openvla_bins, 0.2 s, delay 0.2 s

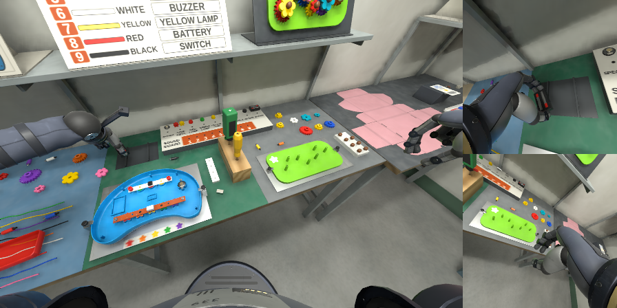R 419 0 352, 0 66 75, -10 -75 65, 19, tips 15 29 124, 24 64 125, 6 63 125, -10 40 66, -21 39 60. L -427 -20 616, 8 60 80, 71 53 -47, 50, tips 15 -15 124, 23 -80 126, 6 -80 125, -10 -42 56, -22 -42 51. Base. Head 0 49. Camera 530, 0 -66 -75

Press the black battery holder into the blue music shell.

128 128 128 128 128 128 49 128 128 128 128 128 128 128 128 128 128 128 128 128 128 128 127 128 127 128 128 128 93 128 128 128 128 128 128 128 128 128 128 128 128 128 128 128 106 127 148 128 128
